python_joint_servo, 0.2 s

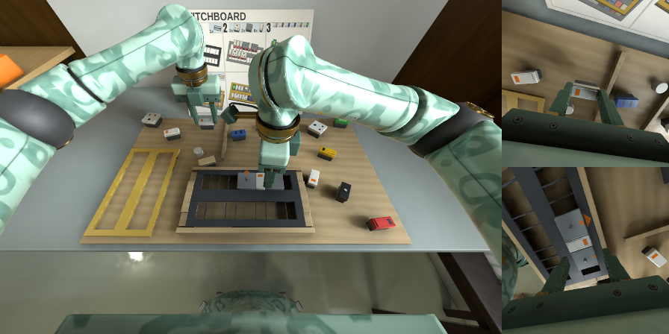R joints 96 20 -72 116 138 -136 -118, 432 -42 880, 0 0 -100, 99 -12 0, 57. L joints 101 23 -75 76 124 -125 -84, 625 135 872, 2 0 -100, 2 -100 0, 44. Torso joints 177. Base. Head 0 54. Camera 216 0 1198, 58 0 -81, 0 -100 0
right.servo_j([1.677, 0.341, -1.264, 2.016, 2.409, -2.374, -2.057])
right.gripper.move(0.057)
left.servo_j([1.755, 0.400, -1.304, 1.322, 2.166, -2.182, -1.462])
left.gripper.move(0.044)
torso.move(0.177)
base.move(0.000, 0.000, 0.000)
head.move(0.000, 0.950)

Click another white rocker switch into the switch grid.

right.servo_j([1.668, 0.513, -1.236, 2.100, 2.436, -2.367, -2.033])
left.servo_j([1.737, 0.490, -1.293, 1.587, 2.265, -2.241, -1.568])
left.gripper.move(0.035)
torso.move(0.178)
